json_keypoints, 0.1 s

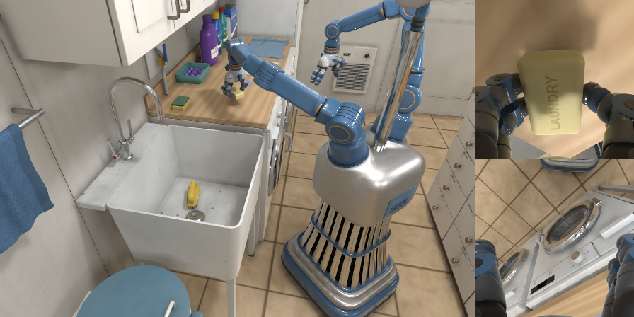R 398 -99 1041, 0 0 -100, 0 100 0, 115, tips 0 -72 116, 15 70 117, -15 70 117. L 631 271 973, 3 0 -100, 4 -100 0, 50, tips 0 36 116, 15 -37 117, -15 -36 117. Camera -598 1019 1650, 68 -42 -61, -53 -85 -1
{"right": {"points": [398.4, -99.2, 1161.0, 398.2, -166.5, 1041.1, 398.3, -31.9, 1041.0], "thumb": [0.0, -71.6, 115.7], "index": [15.3, 70.5, 117.4], "middle": [-15.3, 70.5, 117.4]}, "left": {"points": [626.9, 270.5, 1092.6, 631.8, 236.0, 972.6, 629.4, 305.7, 972.7], "thumb": [0.0, 35.7, 115.5], "index": [15.3, -36.7, 117.3], "middle": [-15.3, -36.4, 117.4]}}

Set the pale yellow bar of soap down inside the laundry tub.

{"right": {"points": [398.1, -99.2, 1161.2, 398.0, -166.5, 1041.2, 398.0, -31.9, 1041.2]}, "left": {"points": [623.2, 274.6, 1092.6, 627.8, 247.7, 972.6, 625.9, 302.3, 972.7], "thumb": [0.0, 24.4, 112.5], "index": [15.3, -26.9, 115.2], "middle": [-15.3, -26.7, 115.3]}}
